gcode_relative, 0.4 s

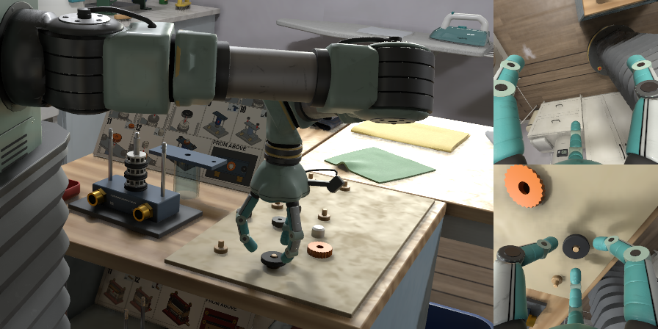R 353 -427 906, 0 0 -100, -92 38 0, 56, tips 0 -36 146, 31 18 147, -32 18 147. L 360 274 1176, 0 0 -100, 0 -100 0, 142, tips 0 82 147, 71 -41 147, -71 -41 147. Base. Camera -762 -519 1429, 94 12 -33, 15 -99 7

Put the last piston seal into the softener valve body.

T1 G91 G1 X-0.2 Y0.4 Z-13.0 A0.0 B0.0 C0.0 S55.7
T1 M100 (index) 0.5 1.1 0.0
